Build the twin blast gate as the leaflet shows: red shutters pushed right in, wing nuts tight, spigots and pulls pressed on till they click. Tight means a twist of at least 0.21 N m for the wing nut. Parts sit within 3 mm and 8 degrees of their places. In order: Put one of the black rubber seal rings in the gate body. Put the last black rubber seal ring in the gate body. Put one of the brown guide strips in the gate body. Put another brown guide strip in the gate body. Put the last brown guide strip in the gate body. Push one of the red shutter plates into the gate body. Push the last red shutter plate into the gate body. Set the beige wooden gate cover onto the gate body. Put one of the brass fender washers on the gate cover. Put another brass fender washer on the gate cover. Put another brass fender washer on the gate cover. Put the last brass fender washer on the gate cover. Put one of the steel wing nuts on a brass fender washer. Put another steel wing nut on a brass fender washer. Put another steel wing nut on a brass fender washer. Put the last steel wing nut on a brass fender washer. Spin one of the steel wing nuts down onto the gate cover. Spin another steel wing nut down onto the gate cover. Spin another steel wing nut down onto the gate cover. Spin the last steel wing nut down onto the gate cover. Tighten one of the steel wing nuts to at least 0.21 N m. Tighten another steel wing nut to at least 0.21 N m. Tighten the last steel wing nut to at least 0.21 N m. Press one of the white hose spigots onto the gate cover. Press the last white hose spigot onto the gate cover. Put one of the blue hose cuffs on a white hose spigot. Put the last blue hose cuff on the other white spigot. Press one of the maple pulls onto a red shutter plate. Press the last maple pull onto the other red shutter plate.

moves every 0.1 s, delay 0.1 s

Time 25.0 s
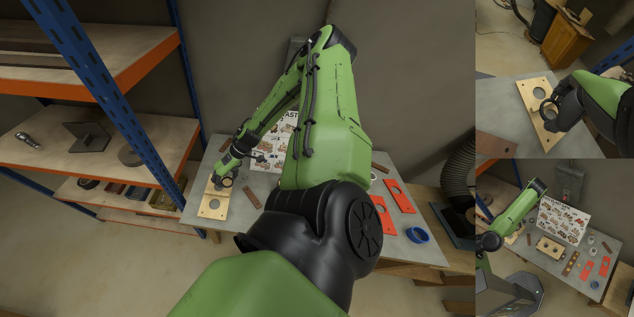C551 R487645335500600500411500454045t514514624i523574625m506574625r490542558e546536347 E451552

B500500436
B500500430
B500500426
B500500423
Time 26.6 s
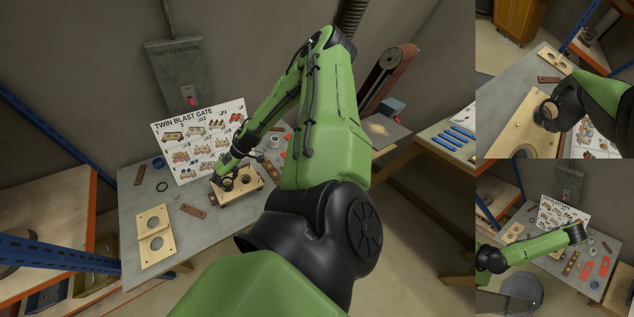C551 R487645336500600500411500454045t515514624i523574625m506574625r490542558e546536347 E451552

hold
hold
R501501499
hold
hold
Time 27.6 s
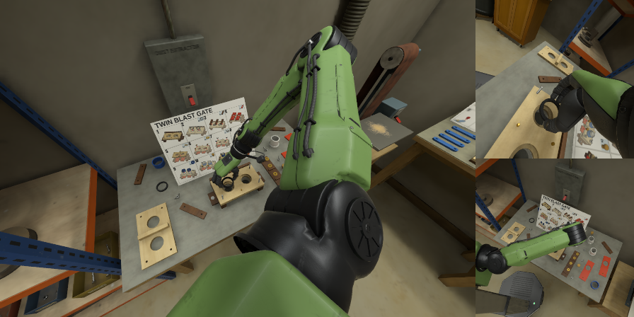C551 R487646335500600500411500454045t515514624i523574625m506574625r490542558e546536347 E451552

R499517501e499517500
R499510500e499510500
hold
hold
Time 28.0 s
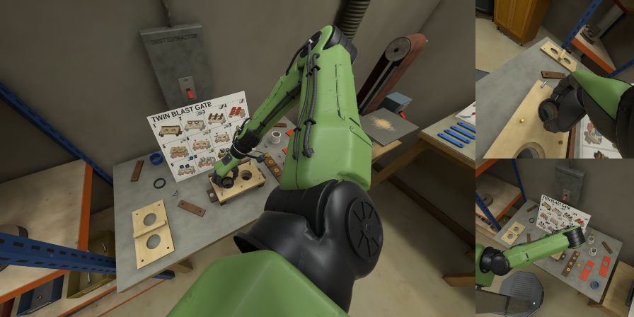C551 R487645335500600499411500454045t515514624i523574625m506574625r490542558e546536347 E451552

hold
hold
hold
R501501500
hold
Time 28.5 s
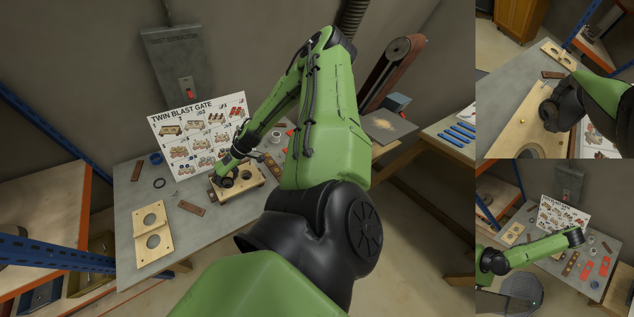C551 R487645335500600500411500454045t515514624i523574625m506574625r490542558e546536347 E451552

hold
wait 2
R500502500
R500503500
hold
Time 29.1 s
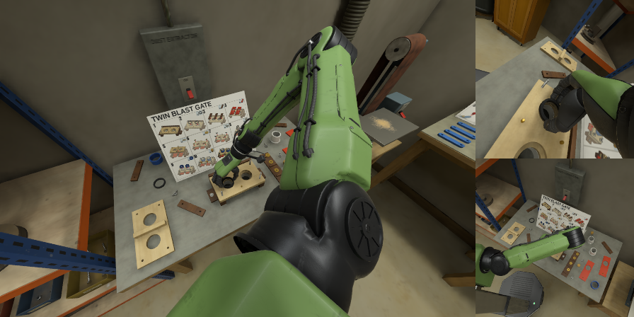C551 R487646335500600500411500454045t515514624i523574625m506574625r490542558e546536347 E451552

hold
Rt501508500i500497500
Rt501503500i500499500m500499500
Rt500499500i500501500m500501500
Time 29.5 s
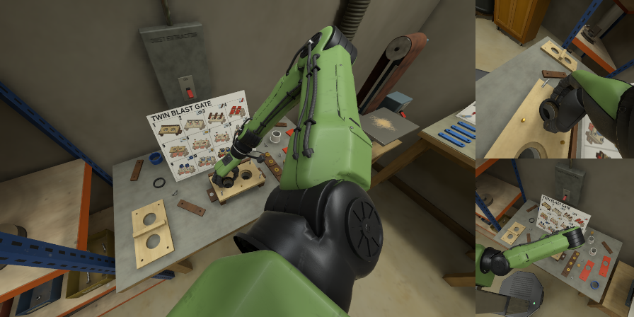C551 R487646336500600500411500454045t515514624i524574625m506574625r490542558e546536347 E451552

Rt500498500i500502500m500502500
Rt500497500i500503500m500503500
Rt500496500i500504500m500504500
Rt500490500i500513500m500513500r500499503
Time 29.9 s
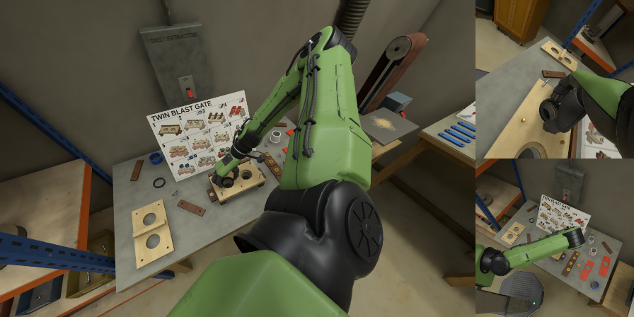C551 R487646336500600500411500454049t515512624i524576625m506576625r490542558e546536347 E451552

Rt500488500i500516500m500516500r500499505
Ri500515499m500516499r500499506
Rt500499500i500507499m500511499r500499505
Rt500503500i500499500
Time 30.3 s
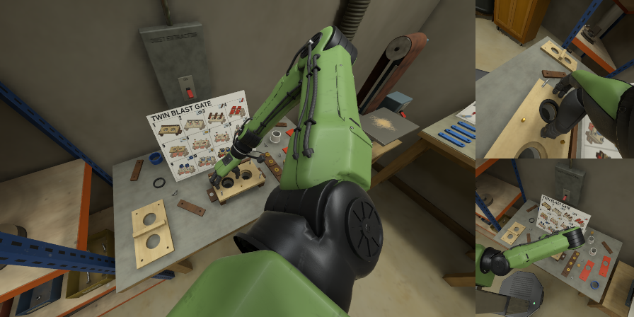C551 R487646336500600500411499454077t515500624i524593625m506593625r490541563e546536347 E451552

Rt500504500i500496501m500497501
Rt500503500m500494501r500500501
Ri500498500m500494501
Rt500502500m500499500
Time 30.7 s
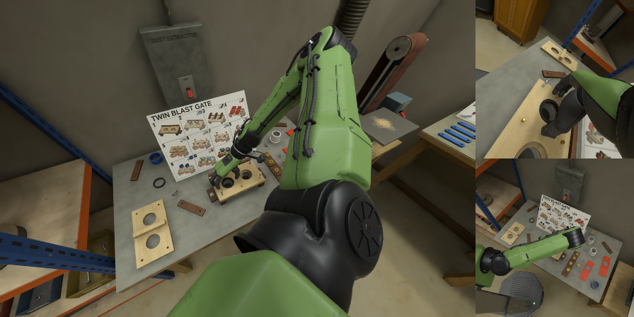C551 R487646336500600500411500454072t515504624i524590626m506592625r490540565e546536347 E451552

Rt500507500i500497500m500498500r500500499
Rt499500500i500499500
Rt500499500i500501500m500497500r500500501
Rt500497500i500501500r500500501
Ri500501500
Rt500499500
Rm501499501
R500497499e500497500
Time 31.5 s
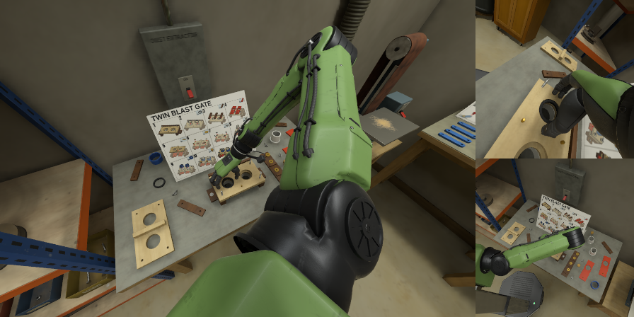C551 R487646336500600500411500454069t515504624i524589625m506589625r490540566e546536347 E451552

R500490499e500489500
R500481500e500482500
R500475500m499501500e500477500
R501474500e500476500
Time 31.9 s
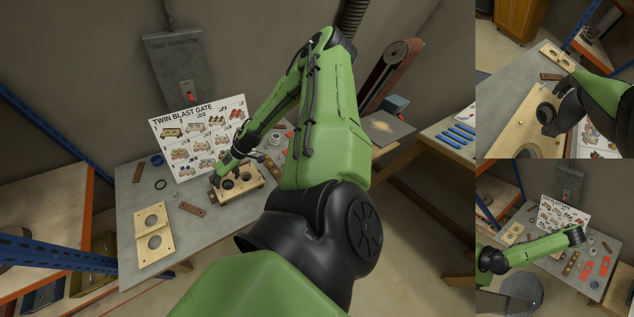C551 R487645335500600499411499454069t515504624i524589625m507588626r490540566e546538347 E451552

R501478499e500478500
R501484499e500483500
hold
hold
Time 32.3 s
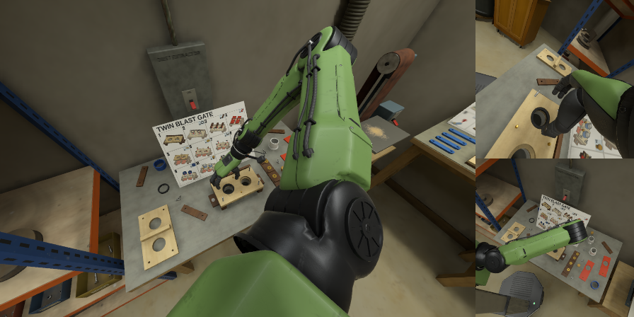C551 R487646335500600500411500454070t515504624i524589625m506589626r490540566e546537347 E451552

hold
hold
hold
B500500501
B500500508
